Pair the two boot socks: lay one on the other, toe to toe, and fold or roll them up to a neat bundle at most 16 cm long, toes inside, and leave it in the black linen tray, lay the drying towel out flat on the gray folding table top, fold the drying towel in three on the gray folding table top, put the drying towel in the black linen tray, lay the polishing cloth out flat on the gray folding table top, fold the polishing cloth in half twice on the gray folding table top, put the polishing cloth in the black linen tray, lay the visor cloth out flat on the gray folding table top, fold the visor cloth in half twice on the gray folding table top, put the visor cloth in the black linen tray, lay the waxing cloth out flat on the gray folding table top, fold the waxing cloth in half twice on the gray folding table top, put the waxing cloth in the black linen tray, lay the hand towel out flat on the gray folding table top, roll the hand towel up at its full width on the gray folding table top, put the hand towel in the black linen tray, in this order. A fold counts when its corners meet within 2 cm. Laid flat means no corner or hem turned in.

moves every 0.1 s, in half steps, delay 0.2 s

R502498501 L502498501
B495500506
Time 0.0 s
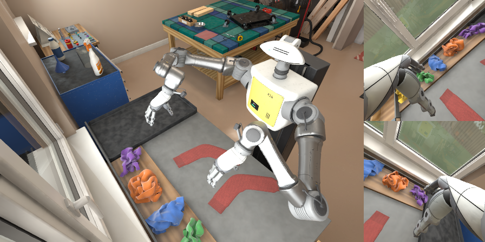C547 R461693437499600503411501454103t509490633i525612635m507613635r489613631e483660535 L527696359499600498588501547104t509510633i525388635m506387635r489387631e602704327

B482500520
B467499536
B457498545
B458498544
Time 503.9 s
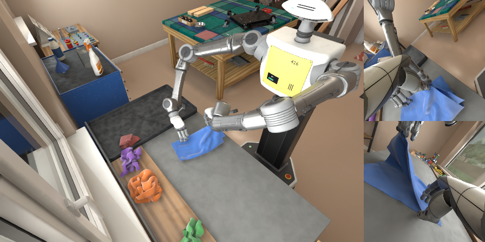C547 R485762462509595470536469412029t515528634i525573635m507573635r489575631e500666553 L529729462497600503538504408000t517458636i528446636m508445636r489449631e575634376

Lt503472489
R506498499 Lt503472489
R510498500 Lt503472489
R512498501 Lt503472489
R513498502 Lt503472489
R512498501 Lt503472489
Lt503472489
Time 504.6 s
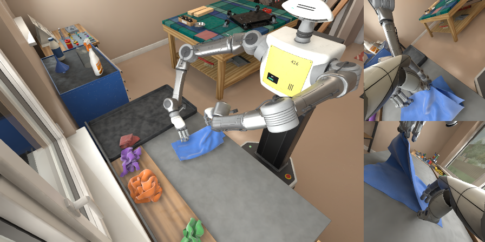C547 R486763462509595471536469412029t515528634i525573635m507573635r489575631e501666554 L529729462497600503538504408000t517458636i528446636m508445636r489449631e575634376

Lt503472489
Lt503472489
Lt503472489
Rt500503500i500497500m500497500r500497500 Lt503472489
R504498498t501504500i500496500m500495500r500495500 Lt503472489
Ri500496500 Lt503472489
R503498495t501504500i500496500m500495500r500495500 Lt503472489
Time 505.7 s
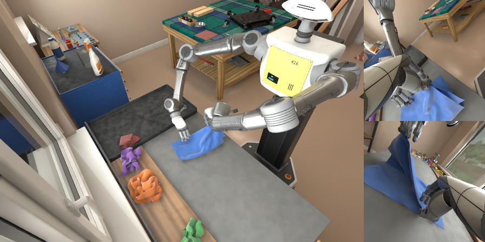C547 R487763461509595471536470412017t516533634i525567635m507566635r489567631e501666554 L529729462497600503538504408000t517458636i528446636m508445636r489449631e575634376

R502498497t501503500i500496500m500495500r500495500 Lt503472489
R503498495t501503500i500495500m500495500r500495500 Lt503472489
R505500496503500500500t501503500i500495500m500495500r500495500 Lt503472489
R504500498t501503500i500495500m500495500r500495500 Lt503472489
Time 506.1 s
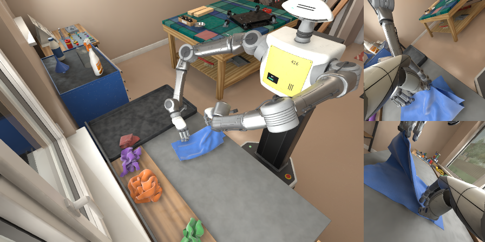C547 R487763461508596472536471412008t516536634i525563635m507560635r489561631e500666553 L529729462497600503538504408000t517458636i528446636m508445636r489449631e575634376

R502498497t501503501i500495500m500495500r500495500 Lt503472489
R503498495t501504501i500495500m500495500r500495500 Lt503472489
R503498495502502501500t501505500i500494499 Lt503472489
Rt501508500 Lt503472489
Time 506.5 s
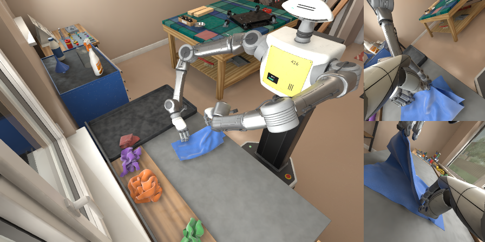C547 R487763460509596473536472411001t517539634i525557636m507555636r489555632e500665552 L529729462497600503538504408000t517458636i528446636m508445636r489449631e575634376

Rt501507498i499496499m499495498 Lt503472489
Rt502513496i498494498m499494497 Lt503472489
Rt502516495i497491497m499493496 Lt503472489
Rt502517495 Lt503472489
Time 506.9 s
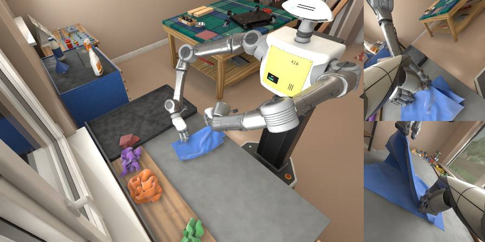C547 R487763460508596474536472411000t517540636i526555636m507555638r489552631e500665552 L529729462497600503538504408000t517458636i528446636m508445636r489449631e575634376

Rt502516495i498492497 Lt503472489
Rt502516495 Lt503472489
Rt502516495 Lt503472489
Rt502516495 Lt503472489
Rt502516495 Lt503472489
Rt502516495 Lt503472489
Rt502516495 Lt503472489
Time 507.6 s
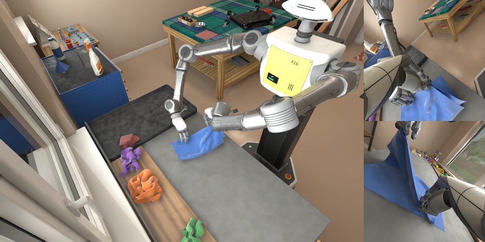C547 R487763460508596474536472411000t517540636i526554636m507555637r489552631e500665552 L529729462497600503538504408000t517458636i528446636m508445636r489449631e575634376

Rt502516495 Lt503472489
Rt502517495i497491497m499492496 Lt503472489
Rt503524491i496488495m499490495 Lt503472489
Rt503527489i496486494m499489494 Lt503472489
Rt503527489 Lt503472489
Rt503527489 Lt503472489
Rt503527490i494490496 Lt503472489
Rt503527490 Lt503472489
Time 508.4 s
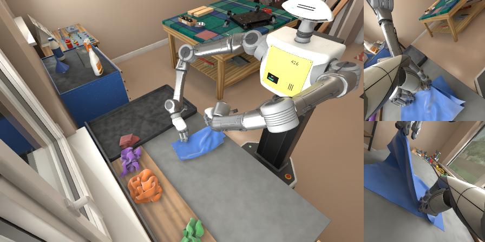C547 R487763460508596474536472411000t517540636i528551634m506555637r489552631e500665552 L529729462497600503538504408000t517457636i528446636m508445636r489449631e575634376

Rt503527489 Lt503472489
Rt503526490i495488495 Lt503472489
R503496500t503526489 Lt503472489
R501492498502500501500t503526489 Lt503472489
R501488496505500503500t503526489 Lt503472489
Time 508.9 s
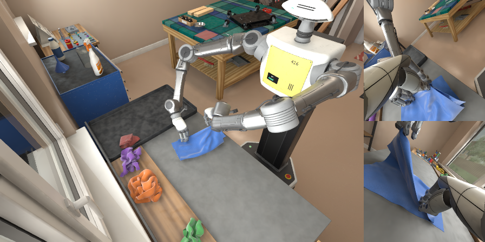C547 R487763460508596474536472411000t517542635i526553635m506554637r489552631e500665552 L529729462497600503538504408000t517457636i528446636m508445636r489449631e575634376

R500482493507500505500t503526489 Lt503472489
R500480490508498503500t503526490 Lt503472489
R500480490509498504500t503526490 Lt503472489
R500480490509500504500t503526490 Lt503472489
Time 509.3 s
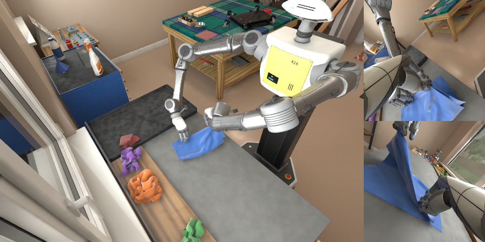C547 R487761459506597476536476410000t517542635i526553635m506554636r489552631e499663551 L529729462497600503538504408000t517457636i528446636m508445636r489449631e575634376

R500480490510500502500t503526489 Lt503472489
R499480492509500501500t503526489 Lt503472489
R500484493506500502500t503526489 Lt503472489
R501488496503500502500t503526490 Lt503472489
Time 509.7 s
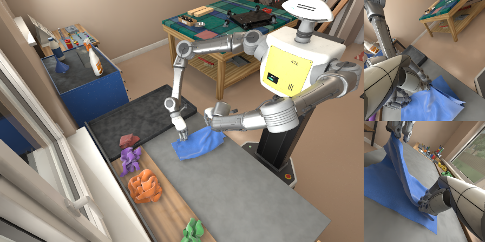C547 R486758457504598483537483409000t517542635i526553635m506554636r489552631e496656548 L529729462497600503538504408000t517457636i528446636m508445636r489449631e575634376

Rt503526490 Lt503472489
R503496500t503526490 Lt503472489
Rt503526489 Lt503472489
Rt503526489 Lt503472489
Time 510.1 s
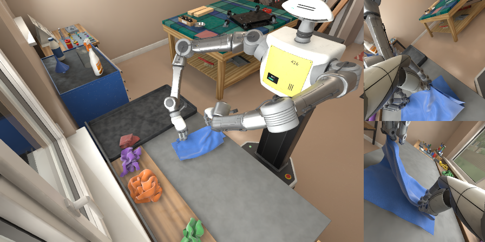C547 R486756456503599486537486408000t517542635i526553635m506554636r489552631e496653546 L529729462497600503538504408000t517457636i528446636m508445636r489449631e575633377

Rt503526489 Lt503472489
R500490493502500501500t503526489 Lt503472489
R499482484t503526490 L504498498t503472489
R497472476504498501500t503526490 L505496496500498500500t503472489
R495464469506498502500t503526489 L505494496t503472489
R493456465508498503500t503526489 L504490498t503472489
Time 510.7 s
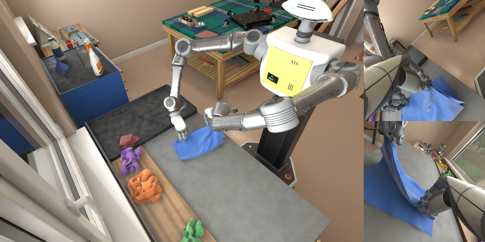C547 R485754455503599486537486408000t517542635i526553635m506554636r489552631e495652545 L529729462497600503538504408000t517457636i528446636m508445636r489449631e575633376

R496454468508498503500t503526489 L504490498500498500500t503472489
R497454469507498505500t503526489 L505488496t503472489
R501456471505498503500t503526490 L507486497t503472489
R500454473506498502500t503526490 L506484499499498502500t503472489
